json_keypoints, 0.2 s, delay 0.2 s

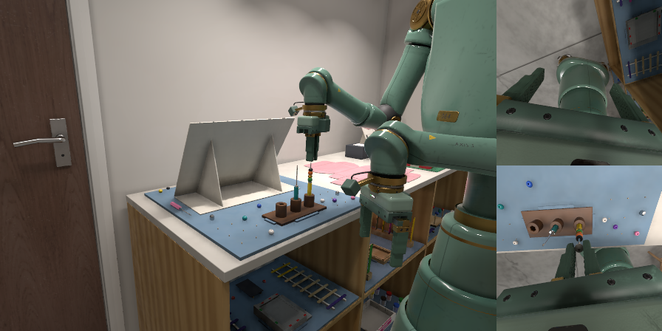R 387 -207 973, 0 0 -100, -72 -70 0, 14. L 334 99 848, 0 0 -100, 0 -100 0, 110. Base. Camera 657 617 1142, -9 -97 -23, -100 10 0
{"right": {"points": [386.7, -207.0, 1092.8, 399.1, -195.0, 972.8, 374.7, -218.7, 972.8]}, "left": {"points": [334.5, 99.4, 967.6, 334.4, 34.5, 847.6, 334.4, 164.5, 847.6]}, "base": [0.0, 0.0, 0.000]}

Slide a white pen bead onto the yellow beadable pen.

{"right": {"points": [386.2, -207.7, 1087.3, 398.1, -196.7, 967.4, 375.5, -218.5, 967.3]}, "left": {"points": [334.4, 99.4, 967.6, 334.4, 34.4, 847.6, 334.4, 164.4, 847.6]}, "base": [0.0, -0.1, 0.000]}
